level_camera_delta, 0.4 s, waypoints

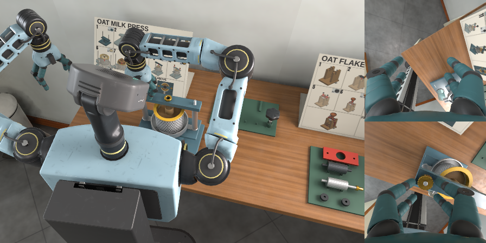R -154 836 748, 0 100 0, 99 0 14, 36, tips 19 -26 131, 19 26 131, -19 26 131, -19 -26 131. L -456 813 814, 0 100 0, 71 0 70, 84, tips 18 50 131, 19 -50 131, -19 -50 131, -19 50 131. Base. Camera 1083, -1 80 60, 100 2 0

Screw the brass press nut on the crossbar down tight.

R514501511500378500499t500500501i500500500m500500500r500500500 L500500500500500500499t500500500i500500501m500500500r500500500 B500500500
